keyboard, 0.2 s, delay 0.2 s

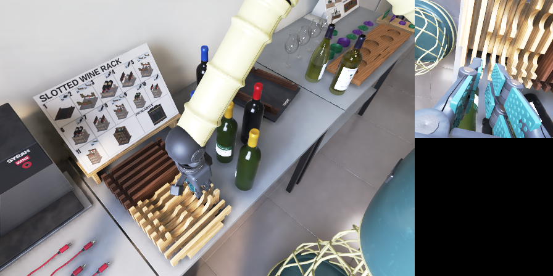R -21 683 383, 10 99 11, -65 -2 76, 16. Base. Camera 1708, 0 77 63, 100 0 0

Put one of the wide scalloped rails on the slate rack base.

> a11 f43 s7 k2 q1 j2
